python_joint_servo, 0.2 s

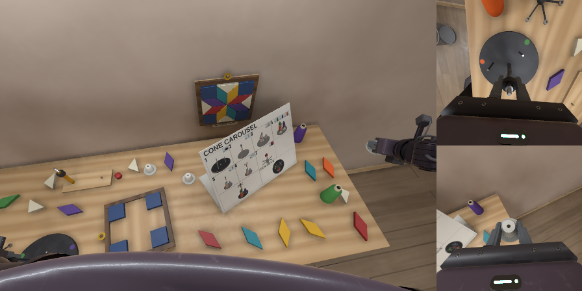R joints 40 82 -65 90 -23 -14 -84, 566 -506 261, 67 -9 -74, -13 -99 0, 32. L joints 23 105 -95 93 -17 11 12, 128 616 140, 0 0 -100, 96 29 0, 25. Torso joints 930. Base. Camera 124 7 830, 57 5 -82, 8 -100 0
right.servo_j([0.702, 1.428, -1.137, 1.580, -0.396, -0.240, -1.473])
right.gripper.move(0.032)
left.servo_j([0.393, 1.836, -1.662, 1.620, -0.304, 0.197, 0.210])
left.gripper.move(0.025)
torso.move(0.930)
base.move(0.000, 0.000, 0.000)

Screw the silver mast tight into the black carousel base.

right.servo_j([0.703, 1.426, -1.137, 1.577, -0.397, -0.239, -1.474])
right.gripper.move(0.000)
left.servo_j([0.314, 1.835, -1.602, 1.620, -0.284, 0.205, -0.224])
left.gripper.move(0.000)
